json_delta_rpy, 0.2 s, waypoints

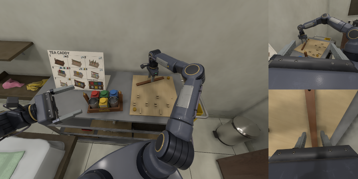R 583 -416 48, 0 1 -100, 100 -6 0, 44. L 364 95 329, 11 -99 -7, -98 -9 -20, 110. Base. Camera 43 -31 690, 58 -25 -77, -39 -92 0

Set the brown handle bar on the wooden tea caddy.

{"right": {"position": {"x": 0.0, "y": -0.1, "z": -17.7}}, "left": {"position": {"x": 0.1, "y": 0.0, "z": 0.0}, "rotation": {"roll": 0.1, "pitch": 0.0, "yaw": 0.0}}, "base": {"forward": 0.1, "left": -0.1, "turn_left": 0.0}}
